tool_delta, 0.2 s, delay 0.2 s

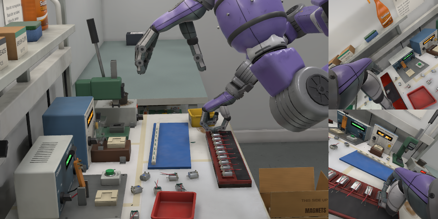R 146 535 1533, -4 99 -13, -99 -3 11, 0, tips 18 39 106, 20 52 108, 7 44 67, -10 41 60. L 10 200 985, 0 100 0, 100 0 -5, 96, tips 15 12 123, 21 -106 124, 4 -106 125, -13 -107 122. Base. Camera 570, -1 28 96, 100 3 0

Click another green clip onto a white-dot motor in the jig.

R501500501t500503499i500497498m500500500r500500501 L500500500 B500500500
